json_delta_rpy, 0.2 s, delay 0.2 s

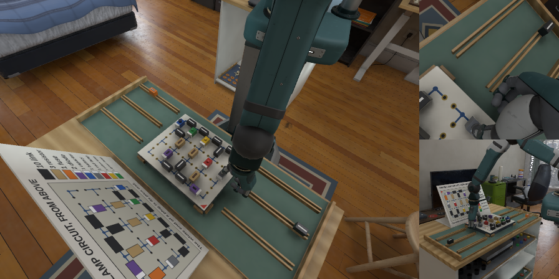R 535 33 66, -11 -59 -80, 16 78 -60, 22, tips 15 37 125, 22 73 99, 5 76 104. Base. Camera 785 68 599, -53 -20 -83, -43 90 5

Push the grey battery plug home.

{"arm": {"position": {"x": -0.4, "y": 0.7, "z": 11.7}, "grip": 0.17}}
